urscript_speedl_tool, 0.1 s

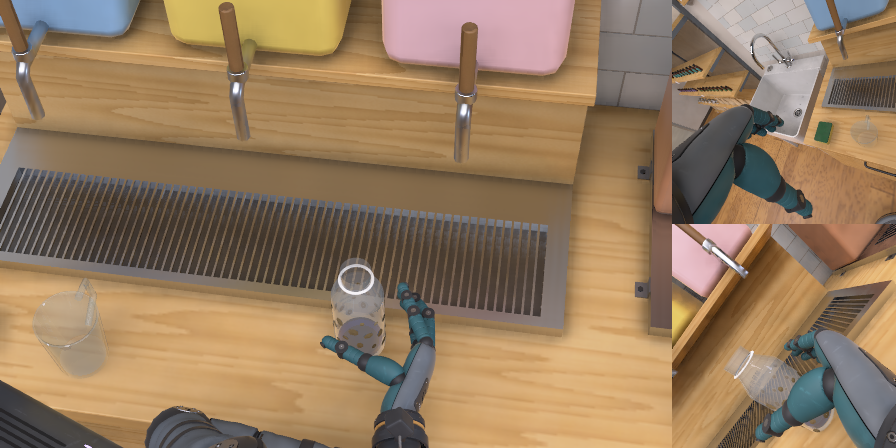R -23 1157 710, -60 0 80, 80 0 60, 96, tips 15 -12 123, 21 106 124, 4 106 125, -13 107 122, -28 104 102. L -448 796 566, 0 100 0, 57 0 -82, 96, tips 15 12 123, 21 -106 124, 4 -106 125, -13 -107 122, -28 -104 102. Camera 1257, -4 80 59, 100 5 0

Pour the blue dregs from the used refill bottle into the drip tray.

speedl(in_tool([-0.003, -0.002, 0.060, 0.00, 0.00, 0.00]), a=5) # right
rq_move(0) # right
set_thumb([0.000, 0.000, 0.000]) # right
set_index([0.000, 0.000, 0.000]) # right
set_middle([0.000, 0.000, 0.000]) # right
set_ring([0.000, 0.000, 0.000]) # right
set_little([0.000, 0.000, 0.000]) # right
speedl(in_tool([0.000, 0.000, 0.000, 0.00, 0.00, 0.00]), a=5) # left
rq_move(0) # left
set_thumb([0.000, 0.000, 0.000]) # left
set_index([0.000, 0.000, 0.000]) # left
set_middle([0.000, 0.000, 0.000]) # left
set_ring([0.000, 0.000, 0.000]) # left
set_little([0.000, 0.000, 0.000]) # left
